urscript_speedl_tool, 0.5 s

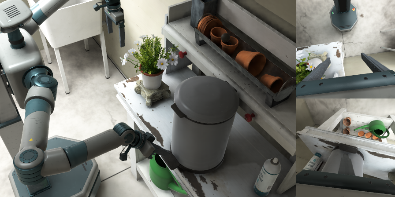R 71 1178 813, 64 75 18, -44 18 88, 0. L -169 1021 1427, 0 100 0, -51 0 86, 128. Camera 1280, 0 72 69, 100 0 0

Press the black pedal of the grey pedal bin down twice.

speedl(in_tool([0.023, 0.015, 0.071, 0.00, 0.00, 0.00]), a=5) # right
rq_move(254) # right
speedl(in_tool([-0.001, 0.000, 0.000, 0.00, 0.00, 0.00]), a=5) # left
rq_move(0) # left
